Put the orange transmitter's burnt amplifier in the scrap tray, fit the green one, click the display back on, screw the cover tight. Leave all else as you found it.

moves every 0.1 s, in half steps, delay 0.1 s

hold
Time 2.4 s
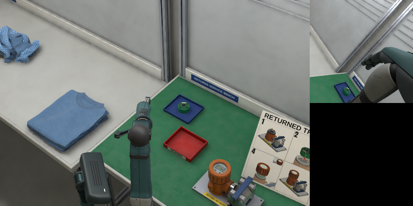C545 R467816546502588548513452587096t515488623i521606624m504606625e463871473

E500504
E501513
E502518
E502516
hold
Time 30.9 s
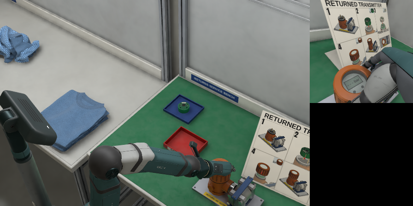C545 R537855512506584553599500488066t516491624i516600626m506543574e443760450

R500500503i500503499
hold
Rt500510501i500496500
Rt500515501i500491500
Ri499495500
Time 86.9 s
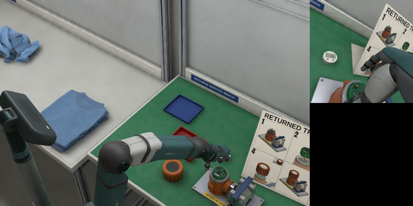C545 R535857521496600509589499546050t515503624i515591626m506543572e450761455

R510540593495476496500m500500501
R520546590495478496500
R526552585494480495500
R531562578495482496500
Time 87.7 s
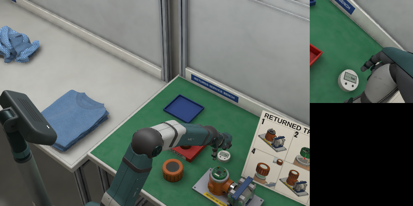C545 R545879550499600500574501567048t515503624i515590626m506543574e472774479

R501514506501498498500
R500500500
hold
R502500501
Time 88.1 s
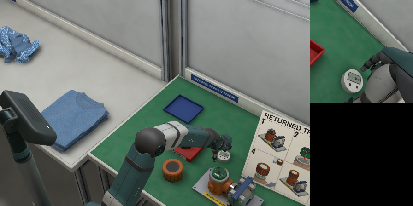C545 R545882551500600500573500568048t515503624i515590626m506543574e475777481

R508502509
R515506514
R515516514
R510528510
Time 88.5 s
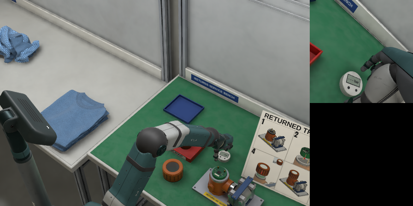C545 R547883553500600500573500568048t515503624i515590626m506543574e476778482

R504530505
R502528501
R500516500
hold
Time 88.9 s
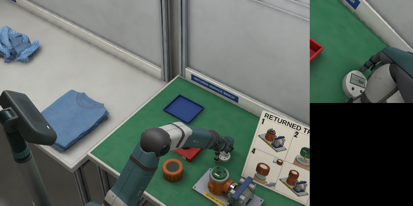C545 R548889554500600500573500568048t515503624i515590626m506543574e478781485

hold
Rt500506500i500496500
Rt500512500i500490500
Ri500490500
Rt500510500i500490500
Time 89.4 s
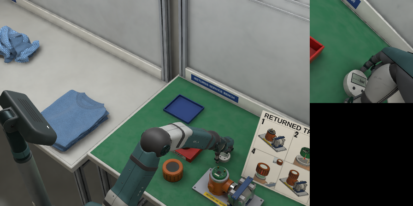C545 R548889554500600500573500568041t515509624i515586626m506543574e479781485

Rt500509500i500489500
Rt500499500i500498500
Rt501504499i501495499m500500499
Rt501508499i501491499m500500497
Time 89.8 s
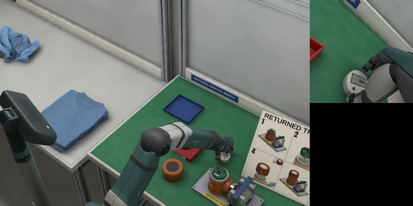C545 R548889554500600500573500568033t515513625i515579626m506543574e479781485

Rt501510499i501491499
Rt500512499i501489499m500500497
R500494500m500500497
R498476499i501489498m500500497
R498454496m500500497
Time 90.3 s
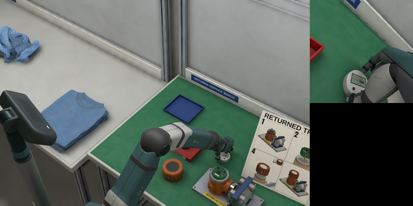C545 R548889554500600500573500568032t515514624i515579626m506543570e479781485

R497432488500502500500
R497416478m500500497
R492412464500504500500
R490414450500506500500
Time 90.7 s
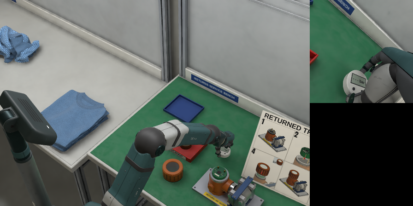C545 R547876552500600500574500567032t515514625i515578625m506543566e474775480

R487420438500508500500m500501498
R485426426499510502500
R483434420499510502500
R481440416499512502500
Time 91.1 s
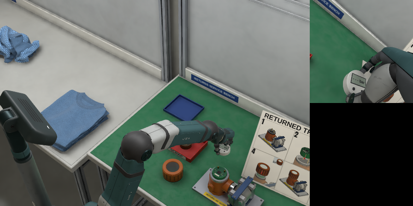C545 R544860540500600501577500563032t515514625i515578625m506544564e464767468

R480452410500512500500
R480466407499512502500
R481488418499512502500
R488508436499510502500
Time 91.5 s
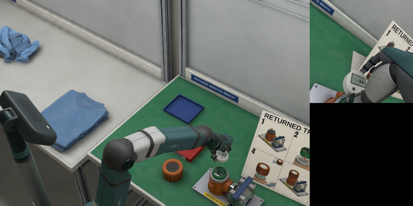C545 R539849523500600501582499557032t515514625i515578625m506544564e451761456

R494528458
R498536479499504502500
R500526490
hold
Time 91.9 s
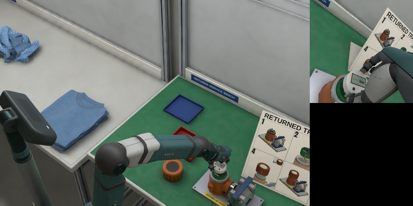C545 R537853514499600501585500552032t515514625i515578625m506544564e448760453

R501500498
hold
hold
hold
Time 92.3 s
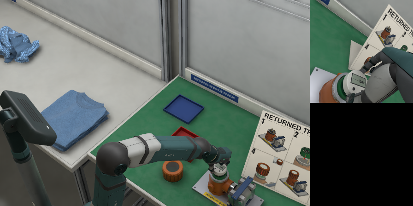C545 R537855513499600500586501552032t515514625i515578625m506544563e449761453

R500502500t501511499m500501499
R502506501t501510499i500491499
R504510501500502500500t501509499
R503512500
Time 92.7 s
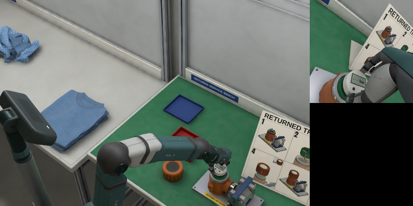C545 R537856513499600500586501552033t515514625i515578625m506545563e449761454

R498510499i501492499
R498510499
R498512499500500500500
R498512499t501508499
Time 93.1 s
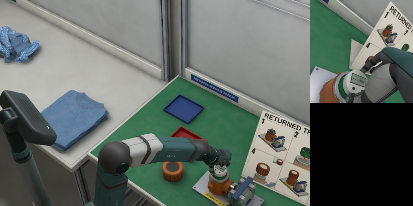C545 R537858513499600501586500551033t515515624i515579625m506545563e450761454

R498508499
Rt500507499m500500501
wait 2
R498508499t500504500i500495500
Rt500501500i500499500m500500499
R498510499t500498500i500502500
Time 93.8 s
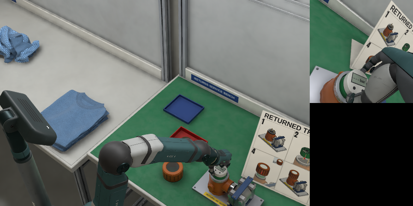C545 R537858513499600501586500551033t515515624i515580625m506545563e450761455

Rt500496500i500504500
Rt500490500i500508500m500499502
Rt500490500i500510500m500499507
Ri500506500m500498507
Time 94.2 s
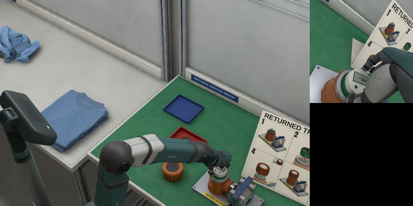C545 R537860513499600501586501551040t515510624i515585625m506545563e451761455

Rm500499507
R500498500t500495500i500503500m500500505
R499484502t500487500i501510500
R495472506500498500500t500489500m500500502
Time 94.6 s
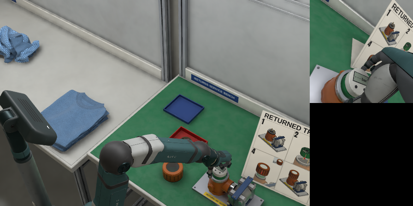C545 R537860513499600501586501551050t515502624i515591625m506543572e451761455

R480478523500492500500i500508500
R463494542500486500500m500500501
R444510555500482500500i500501500
R425520556500478500500
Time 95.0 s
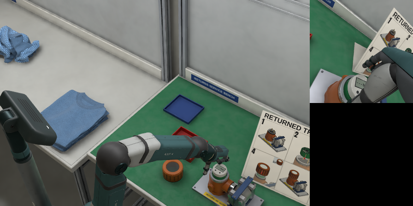C545 R533856517499600501583501556067t515491624i515603625m506543574e448761454

R410528550500476500500
R405532544500476500500
R402534537500476500500
R400536530500476500500
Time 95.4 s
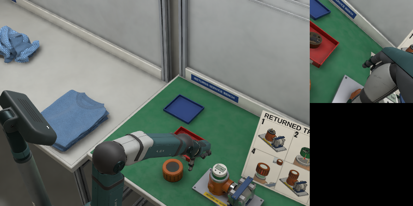C545 R517861527499600500573500568067t515491624i515602625m506543574e445760454

R399538522502478501500
R402540514502478501500
R417538508500482500500
R436534505500486500500
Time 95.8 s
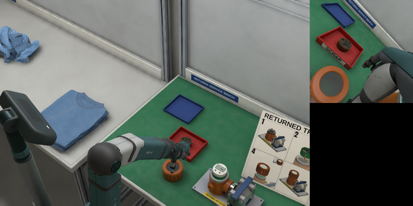C545 R498869532500600500561500579067t515491624i515602625m506543574e442760453

R463520502
R483508502
hold
R497500500500500500500
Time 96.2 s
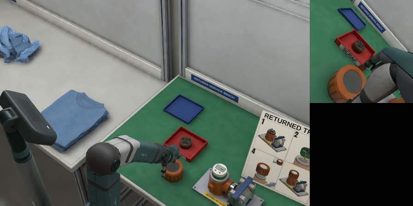C545 R490873532500600500556500583067t515491624i515602625m506543574e441760453

R500502503
R507516510
R513530520
R511538516
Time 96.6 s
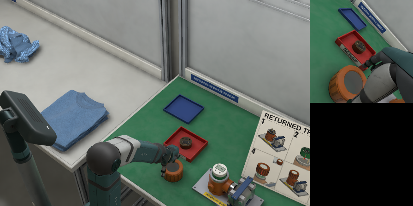C545 R490874533500600500556500583067t515491624i515602625m506543574e442760455

R505536506
R501524498
hold
hold
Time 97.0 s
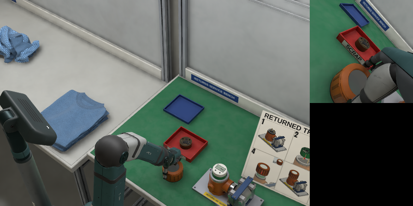C545 R492881535500600500556500583067t515491624i515602625m506543574e447761461

hold
Rt500512500i500488500
hold
Rt500511500i500489500
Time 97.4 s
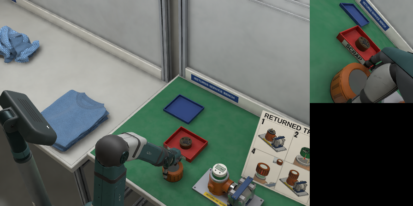C545 R492881535500600500556500583057t515497625i515596626m506543574e447761461

Rt500501501i500498501
Rt500508502i500491502m500500498
Rt500516502i500483502m500500497
R500498500t501519501i501481501m500500497
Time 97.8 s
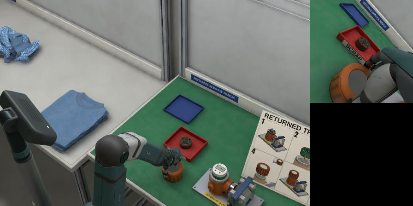C545 R492881535500600500556500583056t515498625i515594626m506544573e447761461

R500496500m500500497
R500484500m500500497
R502462501t500518501m500500497
R507436498500502500500m500500497
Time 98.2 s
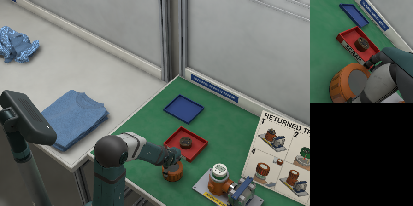C545 R492880535500600500556500583054t515499625i515593626m506544569e447761461

R516412492500504500500
R528400486500508500500m500500497
R544400481500512500500
R559408474499516502500m500500497
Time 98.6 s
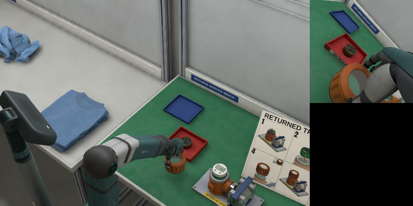C545 R496862533500600500559500580054t515499625i515593626m506544566e440760450

R571418468499520502500
R580428460500522500500
R588440456500524500500m500501499
R593450452498524499500
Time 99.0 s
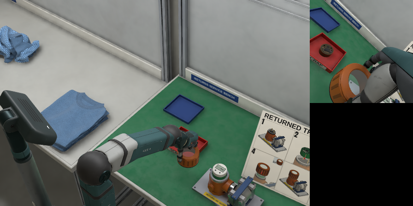C545 R510846526499600500570500571054t515499625i515593626m506544564e436759445

R600462450498524499500
R600476450498524499500
R596494452500522500500
R576512462500516497500
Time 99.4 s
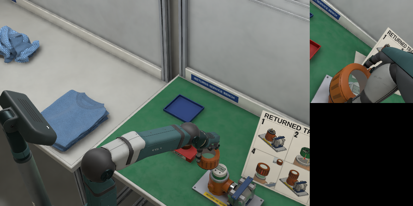C545 R528839517499600500581501558055t515499625i515593626m506545563e439759447

R548526476500510497500
R522528487
hold
hold
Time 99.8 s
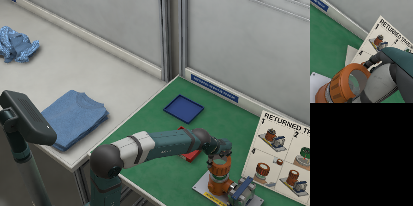C545 R537844513500600500585500553055t515499625i515593626m506545563e444760451

hold
hold
R502504501498498499500
R503510502500496497500
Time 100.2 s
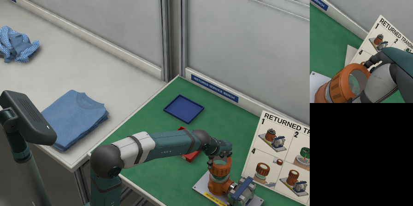C545 R537844513500600500585500553055t515499625i515593626m506545563e444760451

R500520503
R499530502
R500534500
R500536500
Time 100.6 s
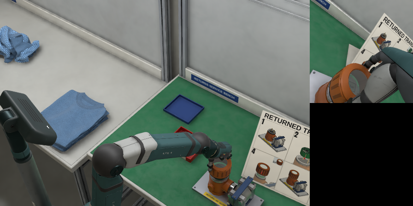C545 R537849513501600499584499554055t515499625i515593626m506545563e446760452

R501532498
R498526499
R500516497505508504500
R501506498510518507500
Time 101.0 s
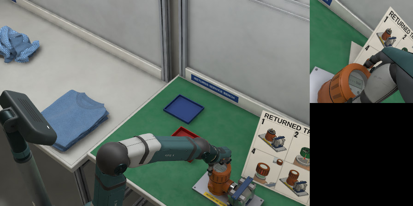C545 R537855513501600500584499554055t515500625i515594626m506545563e448761453

R501500496514524508500
R501502496516524509500
R501502496517524508500t502517501
R501500496517524508500
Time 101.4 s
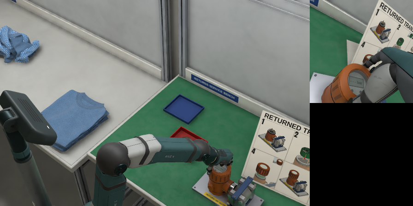C545 R537855513496599510592500540055t514500625i516594626m506545563e449761453

R499500494515524506500
R499502494515522506500
R498500496510514503500
hold
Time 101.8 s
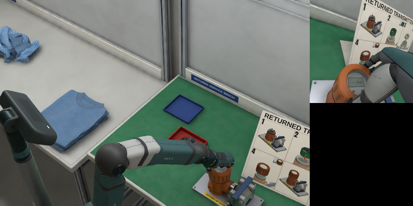C545 R537855513494598521597500524055t515500625i516594626m506545563e448760453

hold
R498502499t502513501i500486501
R498504499t501504501i500495501
R498502499t500499500i500501500
Rt499497500i500503500
R500500500t499495500i500504500
R500498500t500491498i500508498m500499505
Rt500494498m500498507
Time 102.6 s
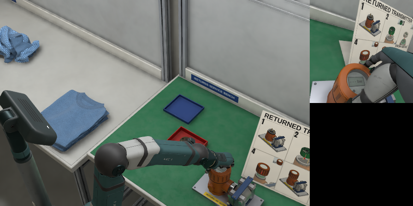C545 R537856513495597522597500524061t515496625i516599626m506545563e447760452

Rt501496499i500504499m500499508
Rt500498500m500500506
Rm500501504
hold
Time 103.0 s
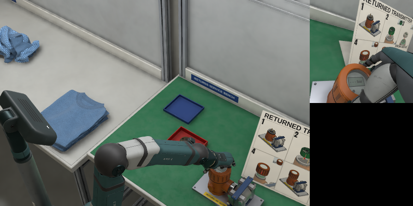C545 R537855513495597522597500524070t515490624i516605624m506543571e447760452

R502496497496496502500t500504501i500498500
R504492491486490505500t500501501i500498501m500500501
R506490485480484507500
R506492479478482509500
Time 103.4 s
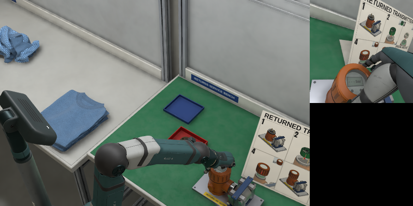C545 R537855512493598518596502526067t515491624i516603624m506544574e448760453

R505494476478482509500
R505494476481482508500
R502492477481482508500
R492490477481480508500
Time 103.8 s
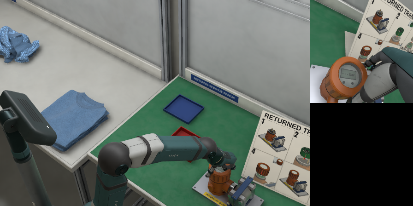C545 R538853507486599502592513537068t515491624i516603625m506544574e450761453

R475492476485482506500
R455496474
R445500474
R443502480499498502500i503490504
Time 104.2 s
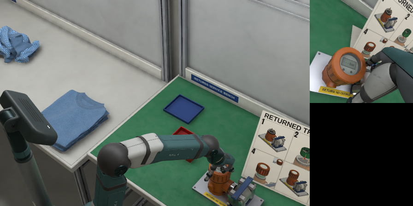C545 R534852502482598491587520545071t515491624i513610621m506544574e448760452

R444502495499494502500i505488505
R445500514499490502500i505487505
R449500532500486500500i506490504
R457504548500484500500
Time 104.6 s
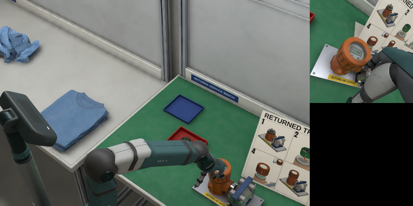C545 R525851496482598491587521545066t515491624i511599625m506544574e439759447

R472506551499484502500i505506500
R484506551499486502500i506512498
R497506550499490502500i504516497
R508506549500492500500i503520495
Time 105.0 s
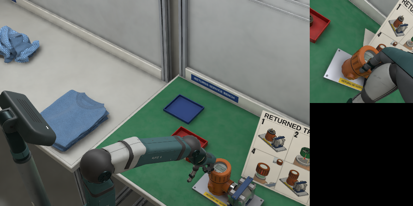C545 R519852504483598488582521554059t515491624i516586629m506544574e438759447

R524506545i502524494
R538506533i499526492
R548506516502504501500i495522492
R550504497502508501500i492513494
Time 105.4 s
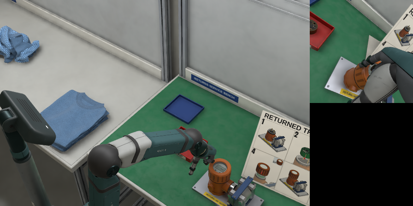C545 R521852513483598487579521558067t515491624i525602625m506544574e444760451

R543502482502512501500i490506496
R536500472500512500500i490499499
R529500464500512500500i491494502
R521500458500512500500i492489504
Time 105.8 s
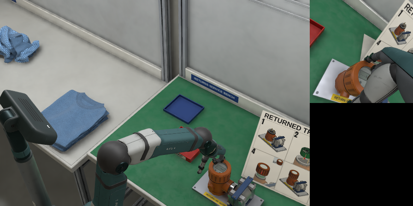C545 R530852513483598489582521554075t515491624i520618618m506544574e449761454

R510500453500512500500i494485506
R498502449500510500500i496482507
R483502452499508502500i500479508
R467502460i502479508
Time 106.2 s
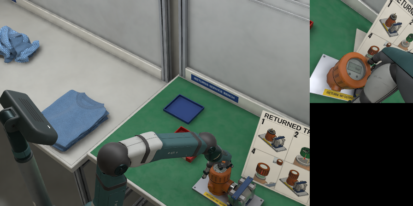C545 R533852505482598490585520548074t515491624i509615618m506544574e448760452

R454504478i503479507
R445506497499494502500i503483505
R442508517499490502500i503489503
R450506530499486502500i502500500
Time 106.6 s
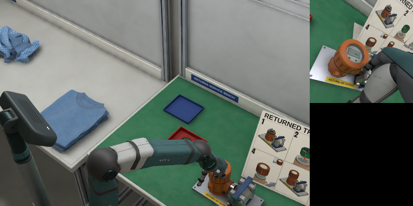C545 R527852497482598491587520545062t515491624i511591627m506544574e441760448

R465502534499486502500i502508499
R474502538499488502500i503512498
R485504544500490503500i503515497
R494504548502490501500i503518496
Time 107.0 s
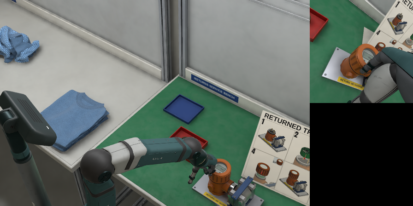C545 R519852502483598489583521553059t515491624i514586628m506544574e438759447

R510504547500492500500i503521495
R528506543i501524493
R542506534i501526492
R551504516502506501500i495523491
